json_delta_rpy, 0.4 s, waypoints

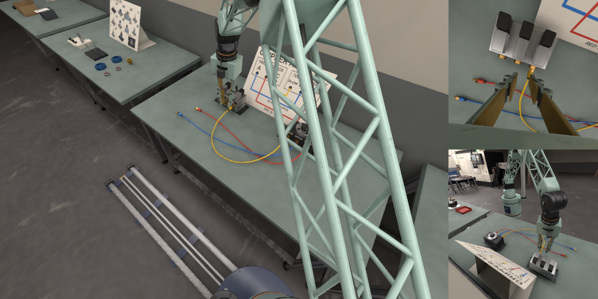R 626 744 97, 0 0 -100, 19 -98 0, 34. Base. Camera 35 256 731, 44 37 -82, 65 -76 0

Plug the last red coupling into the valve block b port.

{"arm": {"position": {"x": -28.2, "y": 50.6, "z": -14.6}, "rotation": {"roll": -0.2, "pitch": 0.1, "yaw": 31.8}}}
